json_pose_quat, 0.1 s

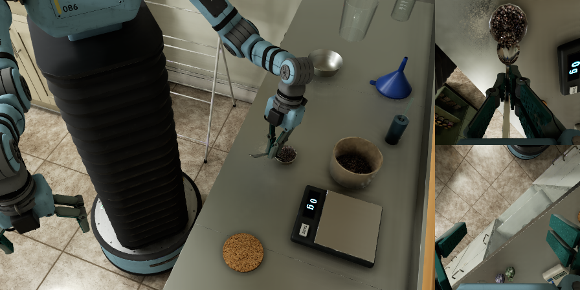R 553 -212 258, 0 0 -100, 0 100 0, 120. L 433 333 100, 13 -24 -96, 92 38 3, 5. Camera 982 -52 915, -59 24 -77, 40 92 -1
{"right": {"position": [0.553, -0.212, 0.258], "rotation": [0.001, 0.000, -1.000, 0.000], "gripper": 0.120}, "left": {"position": [0.433, 0.333, 0.100], "rotation": [0.120, 0.553, 0.822, -0.064], "gripper": 0.005}}

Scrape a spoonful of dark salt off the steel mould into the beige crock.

{"left": {"position": [0.433, 0.334, 0.100], "rotation": [0.124, 0.552, 0.822, -0.066], "gripper": 0.000}}
